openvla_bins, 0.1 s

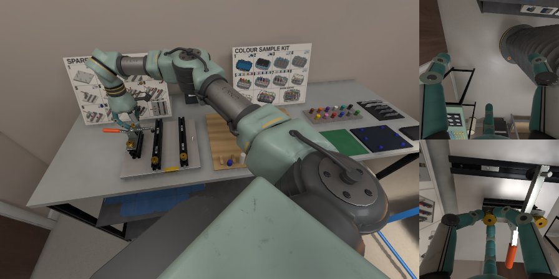R -310 -61 646, 0 66 75, -28 72 -63, 24, tips 0 -19 146, 19 5 147, -16 13 146. L -436 221 107, 0 66 75, 73 -51 45, 142, tips 0 82 147, 71 -41 147, -71 -41 147. Base. Head -43 49. Camera 550, 0 -66 -75

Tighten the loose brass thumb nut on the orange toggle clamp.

128 128 128 128 128 128 51 128 128 128 129 129 127 128 128 128 128 128 128 128 128 128 255 128 128 128 128 128 128 128 128 128 128 128 128 128 128
